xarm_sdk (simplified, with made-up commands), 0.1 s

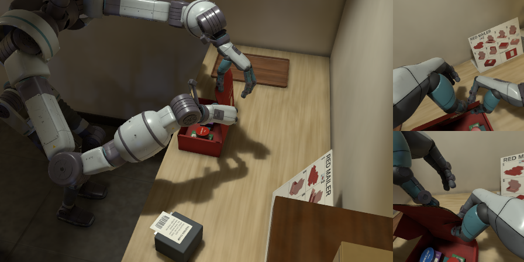R 830 -150 993, -2 72 -69, 100 1 -2, 3, tips 23 31 153, 29 53 152, 5 56 152. L 844 -128 1098, -6 -24 -97, -100 4 5, 63, tips 23 -18 153, 30 -102 155, 6 -102 155. Base. Camera 969 -1324 1979, -15 72 -67, 97 23 2
right.set_servo_cartesian([829.6, -150.2, 993.2, -178.5, -46.2, 89.2])
right.set_gripper_position(20)
right.move_thumb(23.0, 31.4, 153.3)
right.move_index(29.4, 53.3, 151.5)
right.move_middle(5.4, 55.8, 151.9)
left.set_servo_cartesian([843.6, -128.2, 1098.0, 177.1, -13.8, -91.5])
left.set_gripper_position(451)
left.move_thumb(23.3, -18.4, 153.4)
left.move_index(29.6, -102.1, 154.7)
left.move_middle(5.6, -101.9, 154.8)
base.move(0.0, 0.0, 0.0)

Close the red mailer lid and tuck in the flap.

right.set_servo_cartesian([832.5, -150.6, 989.4, -178.5, -46.2, 89.0])
right.set_gripper_position(0)
right.move_thumb(24.5, 57.0, 146.3)
right.move_index(28.3, 40.8, 145.2)
right.move_middle(6.1, 52.3, 150.1)
left.set_servo_cartesian([832.7, -122.6, 1089.4, 176.9, -13.2, -91.4])
left.set_gripper_position(496)
left.move_thumb(20.8, -11.8, 153.4)
left.move_index(29.6, -101.7, 154.7)
left.move_middle(6.3, -102.0, 155.0)
base.move(0.1, 0.0, 0.0)
